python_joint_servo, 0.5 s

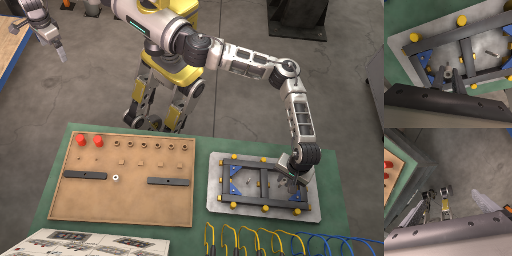R joints 83 54 -57 123 -78 115 -109, 343 -213 226, 0 0 -100, 0 -100 0, 110. L joints 98 121 -98 78 -94 88 -36, 112 696 80, 0 0 -100, 11 -99 0, 19. Torso joints 409. Base. Camera 639 666 1032, -42 -31 -85, -66 75 6
right.servo_j([1.449, 0.937, -1.001, 2.151, -1.362, 2.002, -1.902])
right.gripper.move(0.110)
left.servo_j([1.706, 2.117, -1.713, 1.368, -1.634, 1.529, -0.631])
left.gripper.move(0.019)
torso.move(0.409)
base.move(0.000, 0.000, 0.000)

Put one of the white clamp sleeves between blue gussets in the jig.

left.servo_j([1.712, 2.114, -1.758, 1.356, -1.628, 1.489, -0.637])
left.gripper.move(0.000)
